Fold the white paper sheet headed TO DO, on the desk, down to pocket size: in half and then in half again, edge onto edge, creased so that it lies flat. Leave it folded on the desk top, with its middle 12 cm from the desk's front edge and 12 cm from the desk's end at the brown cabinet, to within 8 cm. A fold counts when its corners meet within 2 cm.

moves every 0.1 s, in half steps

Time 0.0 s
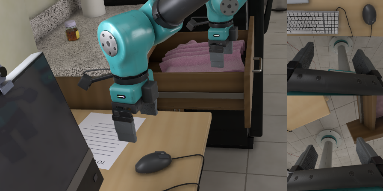C528 R544628540500600500542500591094 L482611430500600501542499591094

hold
L502510526
L504526566
L506536592
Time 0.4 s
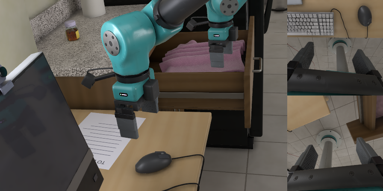C528 R544628540500600500542500591094 L483614440500600501542499591094

L506538595
L504538594
L503538595501500502500
L497538594
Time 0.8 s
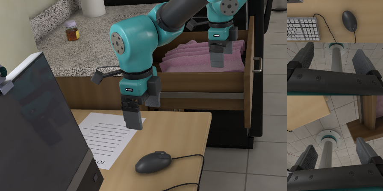C528 R544628540500600500542500591094 L484622460499600501542500591094

L492540593502500503500
L483544592502498506500
L475544591503498508500
L467544587504498509500
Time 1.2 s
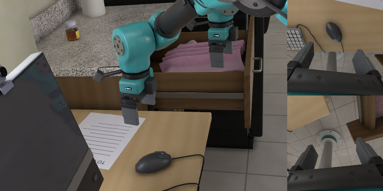C528 R544628540500600500542500591094 L479632480495600502541500591094

L463544585506498511500
L460546584506498511500
L460546584506498511500
L459548585506498511500
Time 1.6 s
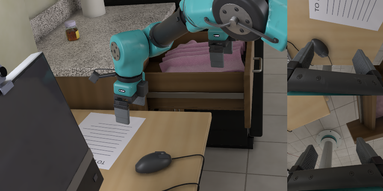C528 R544627540500600500542500591094 L470642499488599506539500592094

L459546585504498512500
L461548578504500512500
L467550569506500511500
L470554554504498509500
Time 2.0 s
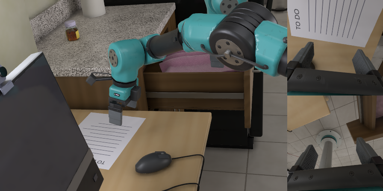C528 R544628540500600500542500591094 L463653515480598508538500592094

L476558545
L483562530502500503500
L492566513502500503500
L497550502
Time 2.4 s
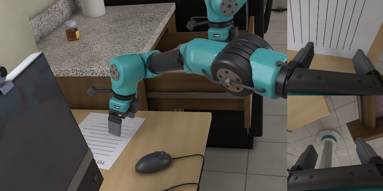C528 R544628540500600500542500591094 L460666520478597509538500593094

L498524501
hold
hold
hold
L497508500
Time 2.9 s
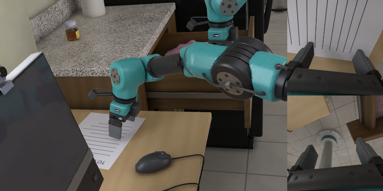C528 R544628540500600500542500591094 L460667520478597509538500593094

L496518501
L496522501
L497518500
L497518500
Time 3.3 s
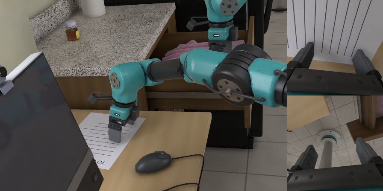C528 R544627540500600500542500591094 L459671520478597509538500593094

L497516500
hold
L500508500
hold
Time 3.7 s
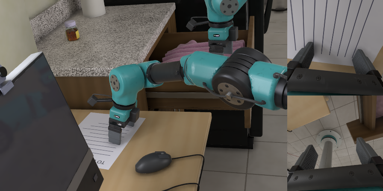C528 R544627540500600500542500591094 L459672520478597510538500593094

hold
L513508488499510498500
L529506476496522495500
L539506466495530494500
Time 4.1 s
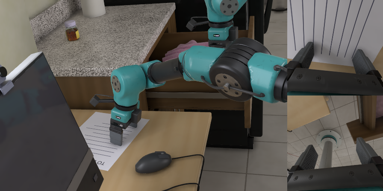C528 R544627540500600500542500591094 L461672518480597510545500589094

L545506460494532492500
L544506455494534492500
L544506455494536492500
L542506456491536492500
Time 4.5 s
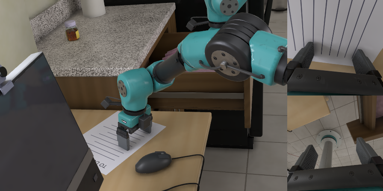C528 R544627540500600500542500591094 L471673510488599511566500575094

R500500500500500500478 L539506459491534492500
R480514507491496504500 L538506464492534493500
R453534514479492508500 L539506472491534494500
R439546518470490510500 L541506482491536494500
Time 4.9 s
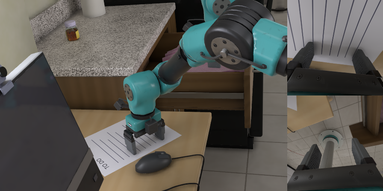C528 R540631542497600492539508592072 L479673502495600507583500556094

R434546519468490511500 L540506490491536494500
R434544519468488511500 L543506498491534494500
R435546520468488511500 L547504503492534496500
R440546520469490513500 L551504505494536499500
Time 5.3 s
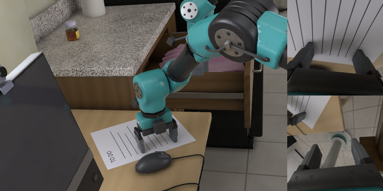C528 R525641546491594468529533590072 L488674502499600502594500533094

R443548517473490510500 L551504505497536500500
R455554513479492508500 L550504500499536498500
R468562511485496506500 L546504496499536498500
R480566507 L541504495499536498500
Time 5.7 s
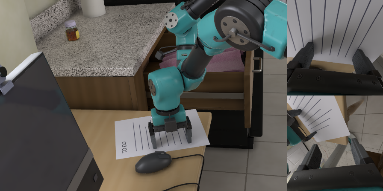C528 R515653549488587452522549584072 L499674502500600500600500506094

R488572504498500501500 L536504491499536498500
R491574502 L533504488500536500500
R493574500 L528504487499536498500
R496552501 L518504491499526498500
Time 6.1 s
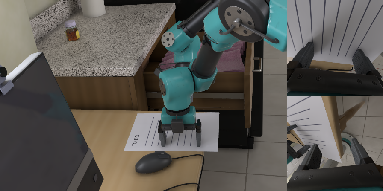C528 R513669550488587452521550584072 L505674500500600500598500480094

R498522501
hold
R500500500
hold
hold
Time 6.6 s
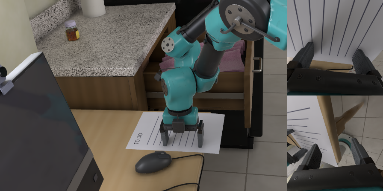C528 R513671550487587452522550584072 L506674500500600500597500476094

L502496499
L503484500500500500490
L514464505502500509478
L530448507504500519500
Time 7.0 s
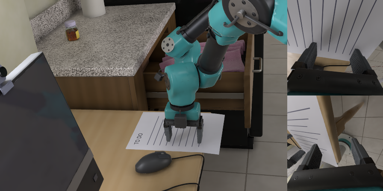C528 R513671550487587452522550584072 L508668500495600501597505476076

L549450516507502527500
L561462525508502531500
L564476530507500530500
L567480533509500528500
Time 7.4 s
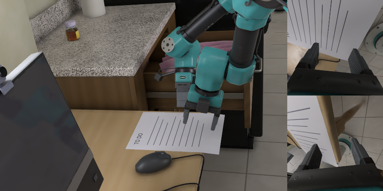C528 R513671550487587452522550584072 L521661506473596506593527476072

L564488530509500528500
L557494523510500530500
L546502516511500532500
L538510507511500532500
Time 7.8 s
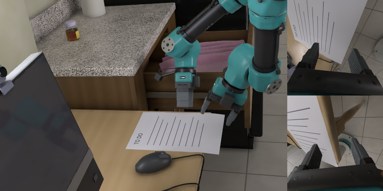C528 R513671550487587452522550584072 L533660510452587512584550478072

L530516500511500532500
L526520495509500533500
L524522495509500533500
L525522494508502531500
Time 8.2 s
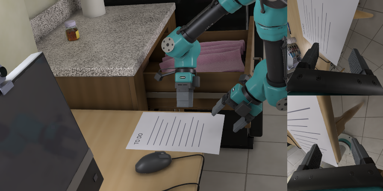C528 R513671550487587452522550584072 L539664509432572517569570483072

L522518496507502527500
L512508499
L502502499501500504500
hold
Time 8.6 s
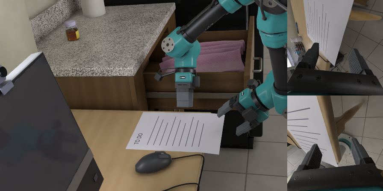C528 R513671550487587452522550584072 L541666509426564519562577484072

hold
R501502504 L488510504
R502502506 L473518507
L467522509
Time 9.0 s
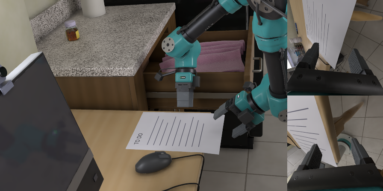C528 R513672550487587452522550584072 L537668510426564519562577484072

L469522508
L469522508
L470518507
L479512505
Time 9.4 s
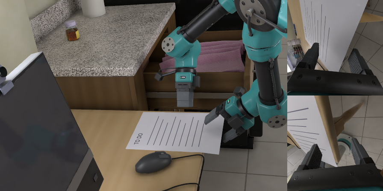C528 R513672550487587452522550584072 L531673511426564519562577484072

L494504502
hold
L500500500500500500460
L500500500500500500460
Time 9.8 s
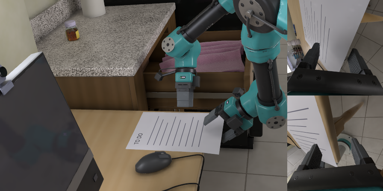C528 R513672550487587452522550584072 L531673512426564519562577484065

L500500500500500500460
L500500500500500500460
L500500500500500500460
L500500500500500500460
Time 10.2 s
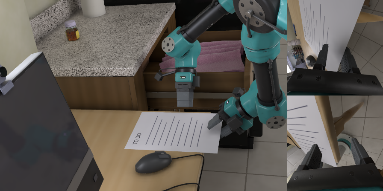C528 R513672550487587452522550584072 L531673512426564519562577484029

L500500500500500500467
hold
hold
hold
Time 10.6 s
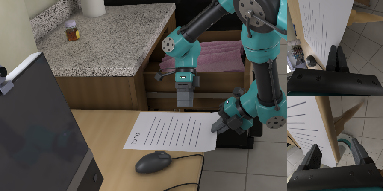C528 R513672550487587452522550584072 L531673512426564519562577484001

hold
hold
L503498498
R498504501 L519496496500500497500
R500506500 L537492490499500496500
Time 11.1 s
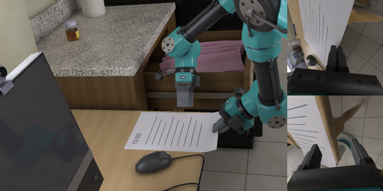C528 R513672550487587452522550584072 L532673511426565519563576484001

R501506502 L546492488498500494500
R500502500 L548492487498500494500
L546490488498500494500
R500502500 L545490487498498494500
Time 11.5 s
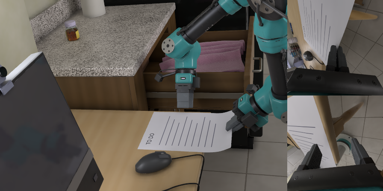C528 R513673550487587452522550584072 L542671509429568518566573483001

R500512500 L546492488498498494500
R500524500 L543492488499500496500
R500528500 L527494493
R500526500 L508498497499500498500
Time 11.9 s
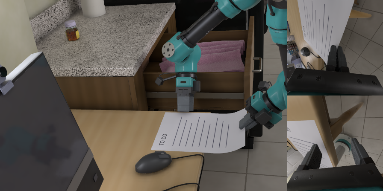C528 R513677551487587452522550584072 L551669506431570518568571483001

R500516500
hold
hold
L492486503497500485500
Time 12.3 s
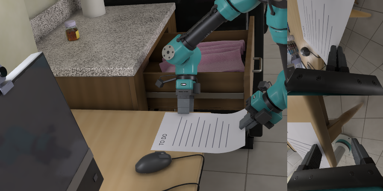C528 R513678551487586451521550584072 L551669506431571517568571482001

L484472505491500472500
L481464504491500464500
L481464504490500463500
L481464504488500464500
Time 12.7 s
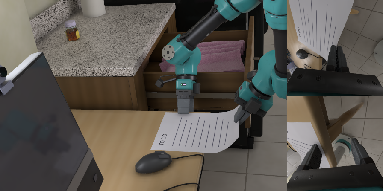C528 R513678551487586451521550584072 L547662507451586513583551479001

L479466505489498466500
L479470505492498469500
L481476504493500473500
L479476505492500476500
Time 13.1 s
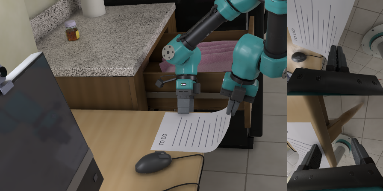C528 R513678551487586451521550584072 L543655508472596507593529476001

L479478505492500476500
L479480505491500474500
L476478505490500473500
L475474506489500468500
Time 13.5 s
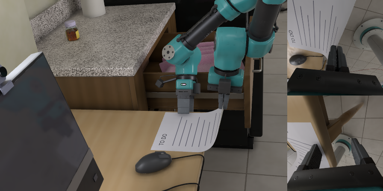C528 R513678551487586451521550584072 L538650510491600502596509475001

L469474508488500464500
L464476509490500463500
L461482511491500464500
L455486513491500464500
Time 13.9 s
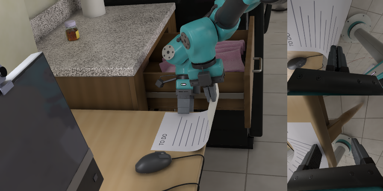C528 R513678551487586451521550584072 L530645512518598496595482475001

L449492512489500466500
L445496513489500466500
L442502516491500472500
L437512516495498479500
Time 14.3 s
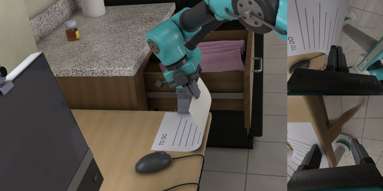C528 R513678551487586451521550584072 L518643515541591490588458477001

L433524517496498488500
L431536518498500497500
L436546517502500509500
L442558513504500519500
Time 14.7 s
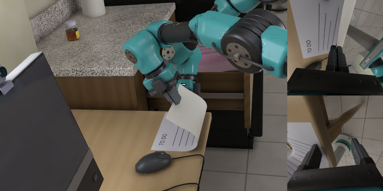C528 R513678551487586451521550584072 L504650519544589489586455477001

L453562510505500526500
L467560509507498530500
L479546505506500525500
L491522502503500515500
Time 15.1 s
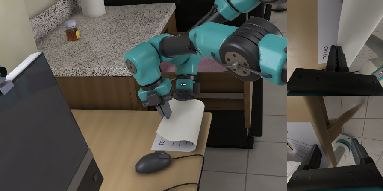C528 R513678551487586451521550584072 L496662520528596493593472476001

hold
L498502501
hold
hold
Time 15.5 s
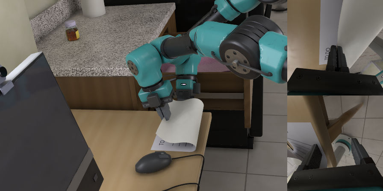C528 R513678551487586451521550584072 L496663520525597494594474476001

L500500500
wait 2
R501496502 L498506501
R501488504502500499460 L496514501
R504484512500500500460 L496518501
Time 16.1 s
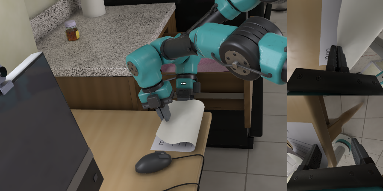C528 R513677551487587452522550584070 L496664521525597494594474476001

R506484518500500500460 L496516501
R504482519500500500460
R506474511500502500460 L497504500
R524452489492510503460
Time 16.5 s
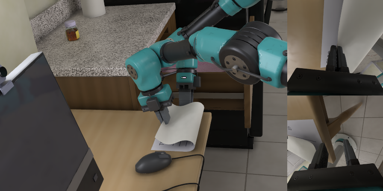C528 R514673554487586451522550584034 L495666521525597494594474476001

R543434464485520506466 L500500500
R545434450482526506500
R538444440482530506500
R519468431485532506500
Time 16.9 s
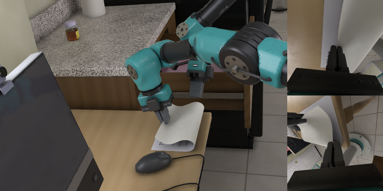C528 R523660544473579445534561572000 L495666521525597494594474476001

R502486422488532507500
R491496414490532507500
R489498414490534507500
R492502419490532507500
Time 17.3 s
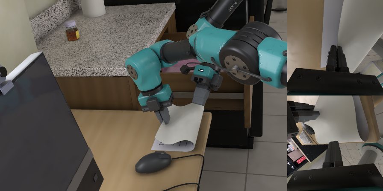C528 R522658526456573448546568557000 L495666521525597494594474476001

R493508430492528506500
R493524450495518504500
R494538472497508502500
R498548484
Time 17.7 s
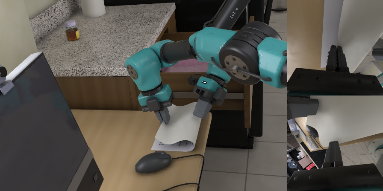C528 R521663515446570452552572547000 L495666521525597494594474476001

R498548491
R499536496
R499524498
R500518500
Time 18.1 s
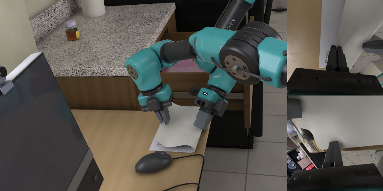C528 R520671514446569452552572546000 L495666521525597494594474476001

R500516500
hold
R499504498
R498488491
